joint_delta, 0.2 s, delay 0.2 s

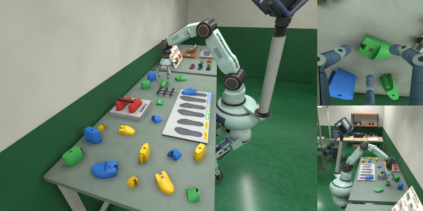R joints 56 23 90 17 62 -105, 308 -417 78, 6 5 -100, 76 65 8, 80, tips 0 -48 146, 41 24 146, -42 24 146. Torso joints 120. Base. Camera 755 798 598, -26 -80 -54, -95 31 -1

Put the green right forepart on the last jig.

R501502501501496498501t500500500i500500500m500500500 B500500500
